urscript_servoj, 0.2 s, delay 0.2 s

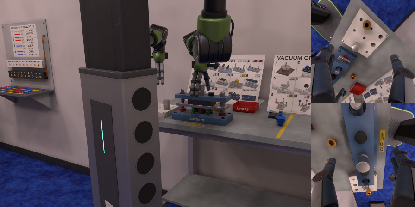R joints -52 8 91 -24 -66 -141, 413 142 139, 0 0 -100, -96 -29 0, 126, tips 0 -75 145, 12 74 147, -12 74 147. L joints 23 -19 124 -18 -69 -152, 362 373 175, 0 -1 -100, 65 76 0, 126, tips 0 75 145, 12 -74 147, -12 -74 147. Torso joints 835. Base. Camera -558 -728 387, 61 76 -23, 77 -63 -5
servoj([-0.9139, 0.1347, 1.5825, -0.4195, -1.1522, -2.4663]) # right
rq_move(0) # right
set_thumb([0.000, -0.075, 0.145]) # right
set_index([0.012, 0.074, 0.147]) # right
set_middle([-0.012, 0.074, 0.147]) # right
servoj([0.3973, -0.3321, 2.1578, -0.3088, -1.1984, -2.6574]) # left
rq_move(0) # left
set_thumb([0.000, 0.075, 0.145]) # left
set_index([0.012, -0.074, 0.147]) # left
set_middle([-0.012, -0.074, 0.147]) # left
set_torso([0.835])
set_base([0.000, 0.000, 0.0000])

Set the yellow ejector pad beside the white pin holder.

servoj([-0.9008, 0.1572, 1.4647, -0.3959, -1.0848, -2.4559]) # right
rq_move(66) # right
set_thumb([0.000, -0.055, 0.146]) # right
set_index([0.012, 0.053, 0.147]) # right
set_middle([-0.012, 0.053, 0.147]) # right
set_base([0.000, 0.000, -0.0001])
